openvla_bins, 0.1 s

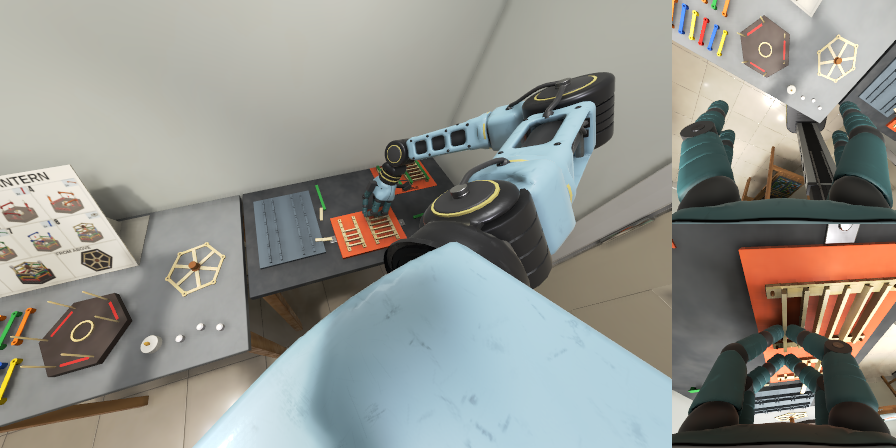R 115 -39 739, -26 67 70, 26 75 -61, 0, tips 18 -7 132, 19 9 132, -19 7 131, -19 -6 131. L -521 73 251, 0 55 83, 69 -61 40, 112, tips 19 66 131, 19 -66 131, -19 -66 131, -19 66 131. Base. Head -47 57. Camera 1430, 0 -55 -84

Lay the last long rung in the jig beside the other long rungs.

128 128 128 128 128 128 0 128 126 128 128 131 129 128 130 129 128 126 128 128 128 128 128 128 128 255 128 128 128 128 128 128 128 128 128 128 128 128 128 128 128 128 128
